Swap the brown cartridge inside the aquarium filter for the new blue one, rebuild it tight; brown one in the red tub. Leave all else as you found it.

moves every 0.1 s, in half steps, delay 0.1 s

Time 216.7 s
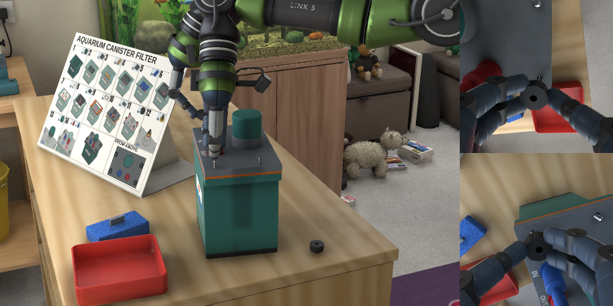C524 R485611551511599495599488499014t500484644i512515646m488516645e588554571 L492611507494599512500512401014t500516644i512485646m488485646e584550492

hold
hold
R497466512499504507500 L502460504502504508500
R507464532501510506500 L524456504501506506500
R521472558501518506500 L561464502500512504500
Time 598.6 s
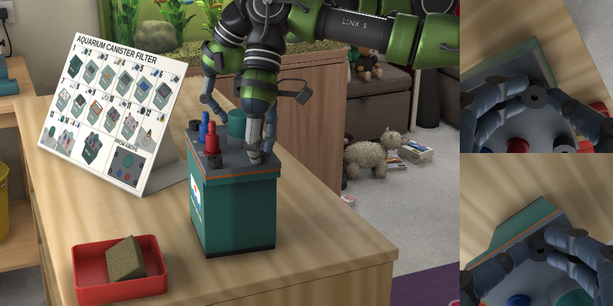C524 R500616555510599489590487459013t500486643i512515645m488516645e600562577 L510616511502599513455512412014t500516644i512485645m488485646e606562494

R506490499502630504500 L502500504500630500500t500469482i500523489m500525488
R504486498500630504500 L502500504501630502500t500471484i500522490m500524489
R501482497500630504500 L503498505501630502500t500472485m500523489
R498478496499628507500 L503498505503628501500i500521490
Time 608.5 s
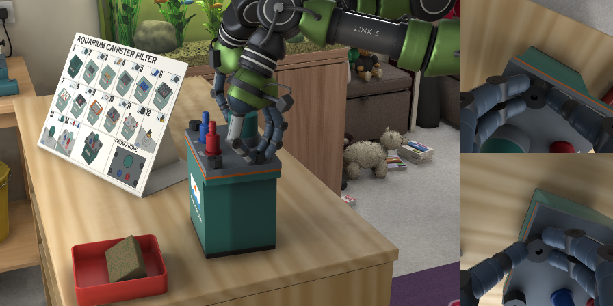C524 R501616555502599486550487415014t500484643i512514645m488516646e596559574 L510616512510599510412513454014t500516644i512486645m488484646e609565491

R496478497499598507500t500532481i500475487m500471485 L504498505501598502500t500472485i500521491m500525488
R495478498499572507500 L504498505501572502500
Rt500527486i500479490m500475488 L504498503m500525488
Rt500522490i500483493m500479491 Li500521490
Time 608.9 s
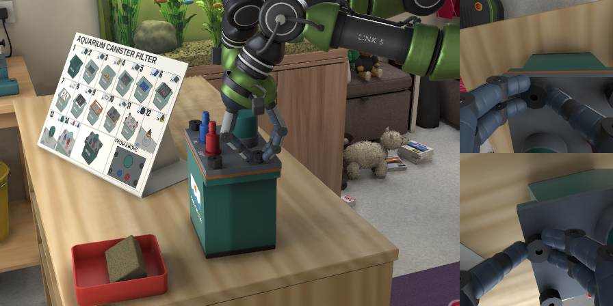C524 R501616555495599488504488401013t500485643i512513645m488517646e593557572 L509616512513599504401513501013t500516644i512486645m488485646e610565489

Rt500525487i500481491m500476489
Rt500528485i500478490m500473487 L505498502500502500500
Rt500531482i500475488m500470485 Lt500473486i500520491m500524489
hold
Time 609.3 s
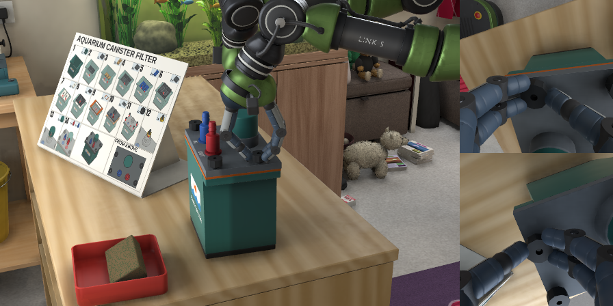C524 R501616555495599488500488401013t500485643i512513645m488517646e592556572 L510616512513599504401513505013t500516644i512486645m488485646e610565489

Rt500517493i500487495m500484494 L505500502500500500500t500486494i500511496m500513495
R492478497497498508500t500499500i500499500m500500501 L505500502500498500500t500499500i500501500m500501500
R492480497498490505500t500498500i500501500m500501500 L505500502500490500500t500501500i500499500m500499500
R493482499498476505500t500497500i500503500m500502500 L504500500500476500500t500502500i500497500m500497500
R493486499500448504500t500497499i500504499m500503499 L504500500500450500500t500503500i500496500m500496500
R493490499500416504500t500495500i500507500m500505499 L505500497500418500500t500505500i500493500m500493500
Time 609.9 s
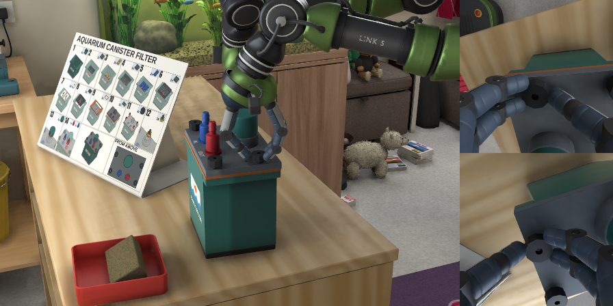C524 R501616555496599488507488401019t500482643i512516646m488520647e593557572 L510616512512599505401513497019t500519644i512484646m488482646e610565490

R495494498499390503500t500494502i500508501m500505500 L507500497498390501500t500507501i500492501m500493500
R497498499501374502500i500507501 L507500497498374501500t500505501i500494501m500495500
R500502500500368500500t500497502i500504501 L505500497498368501500
R502504499501366502500 L503502496498366501500
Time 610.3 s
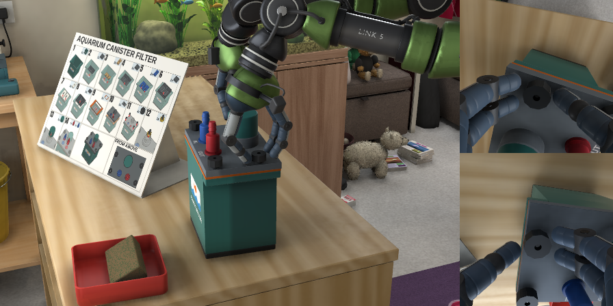C524 R500615555503599487561487421031t500476645i512524646m488524646e598561575 L510616512508599511418513444032t500525645i512476646m488476646e609564492

R502506499500366500500t500499500 L504502498496366502500
R501504497501366502500t500499500 L504498498496366502500i500499500
R502502499499388503500 L504496498496388502500
R502500499499428503500 L502494499498426501500
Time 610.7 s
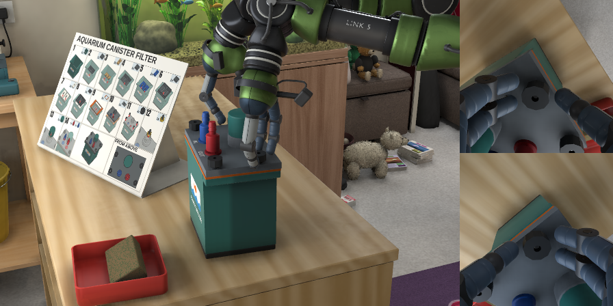C524 R500616555512599493598487483033t500475645i512525646m488525646e600562578 L511616511499599513477512403033t500526645i512475646m488475647e603561495

R502500499499466503500
hold
R504500500 L500492500
hold
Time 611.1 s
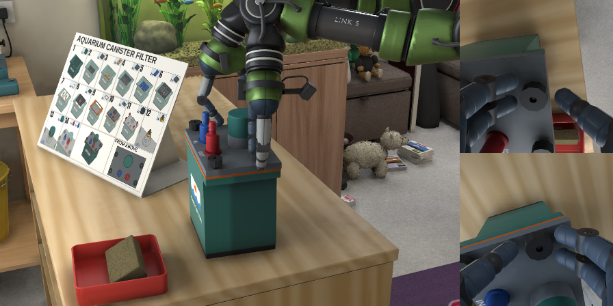C524 R499616555512599495599488505033t500474645i512525646m488525646e600563579 L511616511496599511500511401034t500526645i512475646m488475647e601560496

Rt500503500i500497500m500497500 Lt500497500i500503500m500503500
Rt500505500i500490500m500490500 L500494500499502503500t500490500i500510500m500510500
R504502500500502500500m500495500 L501496502t500490497i500507498m500507498
R504502500500506500500t500505500i500495500m500495500 L501496502499506503500t500499500i500502500m500502500
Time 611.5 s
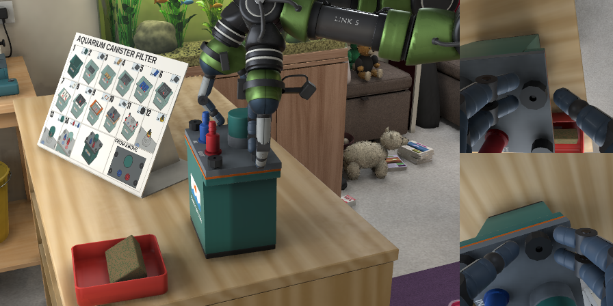C524 R500615555512599495599488505026t500477645i512520647m488520647e600563579 L511616511496599511500511401024t500521645i512480647m488480647e601559496

R504502500500512500500t500505500i500497500m500499500 L503498501501512502500t500498499i500502499m500503499
R504500500500524500500t500505500i500499500 L503498501501524502500t500484494i500512496m500514496
R503500501500536500500t500507497i500494498m500494498 L504502498500538500500t500478491i500517494m500518494
R504500500500558500500t500517492i500485494m500485494 L502502499500560500500i500514495
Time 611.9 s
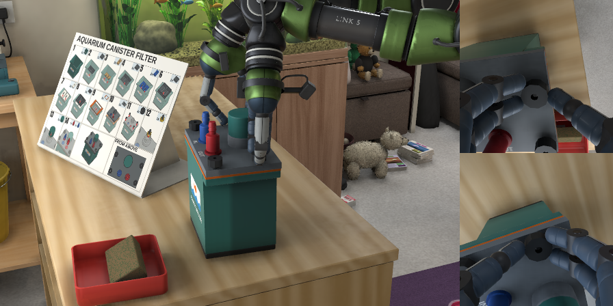C524 R500616555512599494599488499019t500482646i512517647m488519647e601563579 L510616511496599512495512401017t500517644i512484645m488482646e602560496

R505500502500578500500t500524486i500479490m500478490 L500502500500580500500t500478489i500515494m500518492
R505498502501594502500t500522488i500480491m500481492 L501500502502594499500t500476488i500518493m500521491
R505496502501600502500t500524488i500479491m500480492 L501500502500600500500t500473485i500521491m500524489
R504494500501586502500t500527486i500477490m500477491 L501500502501586502500t500470483i500523490m500526488
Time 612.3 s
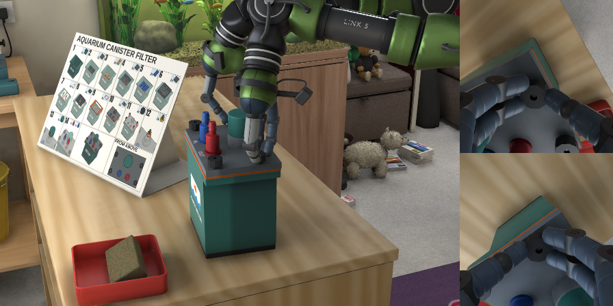C524 R500616555510599490592487464013t500484643i512514645m488516645e600562577 L510616511501599513459512410015t500516644i512485645m488483646e605562494

R503494501501566502500t500529484i500476489m500476489 L501500502501566502500t500467480i500526487m500528486
R502492499501548502500 L502500504501548502500m500529485
R502492499501540502500t500527485i500478489m500477489 L501498506501540502500t500469481i500520490
R503498501500488500500 L505498502500488500500m500530485
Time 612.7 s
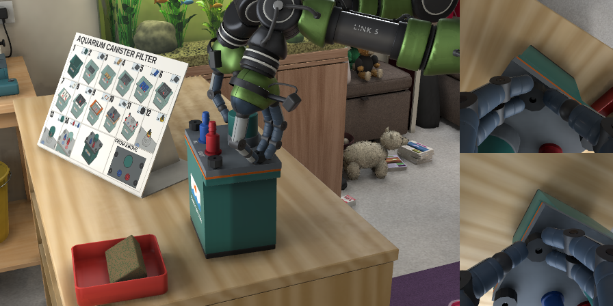C524 R500616555505599487568488428013t500484643i512513645m488515646e598561575 L510616511507599511425512435012t500515643i512489644m488483646e609564492

hold
hold
hold
hold
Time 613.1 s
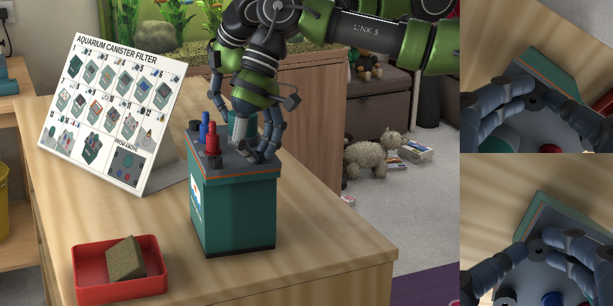C524 R500616555506599488573487433013t500484643i512514645m488515646e599561576 L510616511506599512429513430011t500514643i512490644m488482646e608564492

R504494503499530503500t500526486m500478490 Lt500471483i500517491m500530485
R501492502500562504500
R501488502500588504500 Lt500472484i500516492m500529486
R500486500498598505500
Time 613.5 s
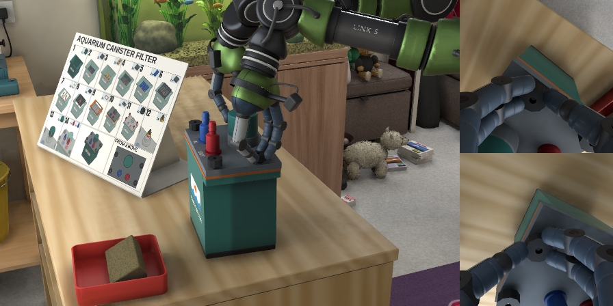C524 R500616555503599487561487422013t500484643i512513645m488515646e598560575 L510616511506599512430513430011t500514643i512490644m488482646e608564492

R503494501499496503500 L504498500
R500494500t500526487i500479491
R500494500501454502500
hold
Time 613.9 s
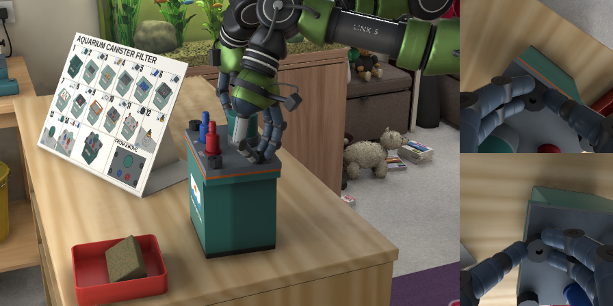C524 R500616555502599486553487416013t500485643i512514645m488516646e598560575 L510616511506599512430513430011t500514643i512490644m488482646e608564492

Rt500525487i500478490
Lt500473486i500514493m500528486
Rt500524488m500478490 L504498503501506502500t500479490i500510496m500524489
L501496506502516504500t500482492i500507497m500521490
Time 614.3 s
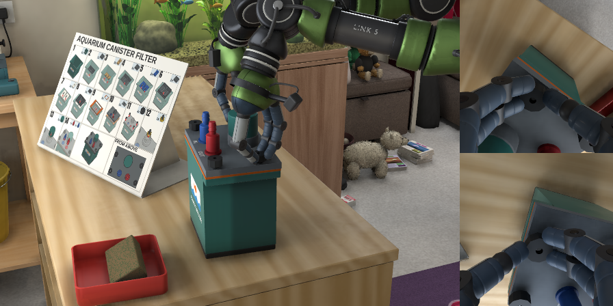C524 R500616555503599487556488418013t500485643i512514646m488516646e598560575 L510616511506599512430513430011t500515643i512490644m488482646e608564492

L501496506502524504500
Rt500523489i500479491m500479491 L501496506501528502500t500479490i500510495m500523489
L501496506501530502500t500476488i500513494m500525488
L501496506501530502500t500473485i500516492m500527486
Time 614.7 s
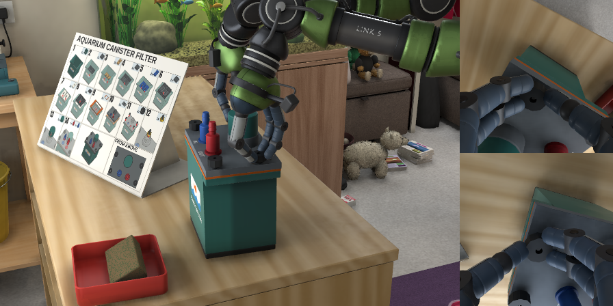C524 R500616555503599487556488418013t500484644i512514646m488515646e598560575 L510616511507599511421512440012t500515643i512489644m488483646e609565492

R503494501499500503500m500480491 L505498502500498500500m500528486
hold
hold
L505498502
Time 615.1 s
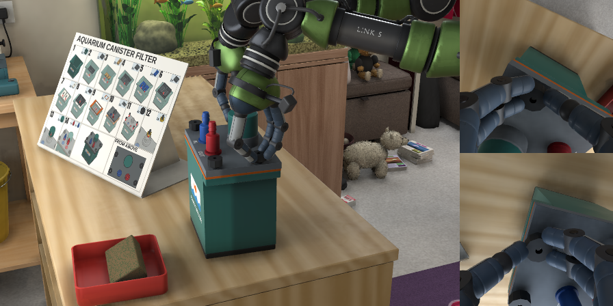C524 R500616555502599487556488418013t500484644i512514646m488515646e598561575 L510616511507599511422513439011t500515643i512490644m488482646e609565492

hold
Rt500520491i500482492m500482492 Lt500477488i500512494m500524488
Rt500508497i500492497m500492497 Lt500490496i500505498m500511496
Rt500499500i500501500m500501500 Lt500501500i500499500m500499500
Rt500498500i500502500m500502500 Lt500502500i500498500m500498500
Rt500497500i500503500m500503500 Lt500503500i500497500m500497500
Rt500497500i500503500m500504500 Lt500503500i500496500m500497500
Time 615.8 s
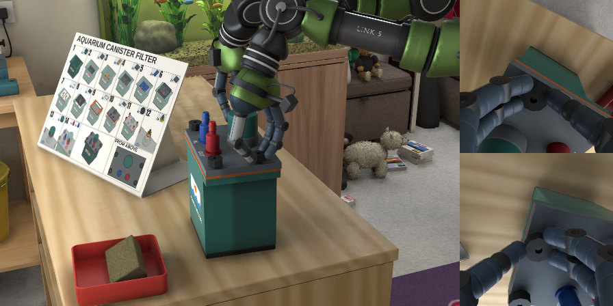C524 R500616555502599487556488418018t500482644i512516646m488518646e598561575 L510616511507599512422513439016t500518643i512488644m488480646e609565492

Rt500492501i500510500m500507500 Lt500507501i500489501m500495500
Rt500494501i500509500m500508500 Lt500509501i500486502
Rt500495501i500507500m500506500 Lt500506502i500489502
Rm500502500 Li500495501
